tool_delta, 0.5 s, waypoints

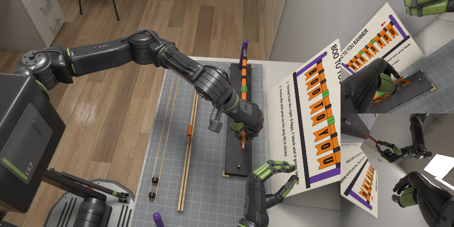R 220 605 257, 91 -12 40, -42 -27 87, 6, tips 15 36 124, 21 58 125, 4 58 125, -13 58 122, -28 60 109. L 161 710 422, 0 100 0, -99 0 16, 0, tips 16 -36 124, 17 -54 124, 6 -45 63, -11 -43 56, -23 -42 52. Base. Camera 844, -6 81 59, 100 7 0

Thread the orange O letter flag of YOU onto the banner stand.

R500500500500500500501t500499500i500500500m500500500r500500500l500500500 L499500500500500501500t500493497i501507497m500500500r500500500l500500500 B500500500
